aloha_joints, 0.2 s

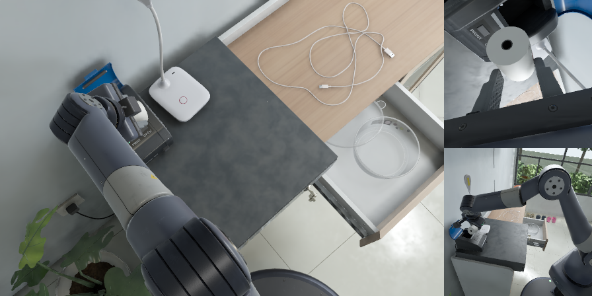R joints 46 49 61 -30 60 -64, 413 -507 994, -17 -46 -87, 54 -78 31, 43. Torso joints 512. Camera 209 -152 1833, 2 -33 -94, -100 -9 1
[0.803, 0.851, 1.062, -0.531, 1.052, -1.115, 0.39, 0.512]

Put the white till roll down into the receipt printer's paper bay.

[0.726, 0.990, 0.889, -0.737, 1.132, -1.125, 0.31, 0.512]
